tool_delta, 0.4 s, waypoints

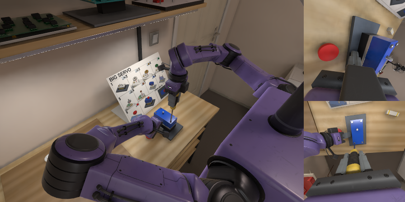R 99 424 454, 0 100 0, 61 -1 79, 30. L 49 634 459, 42 77 48, 52 -64 57, 0. Base. Camera 1523, 0 68 73, 100 -1 0

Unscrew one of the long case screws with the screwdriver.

R501501503501501370491 L500497503501500500501 B500500500
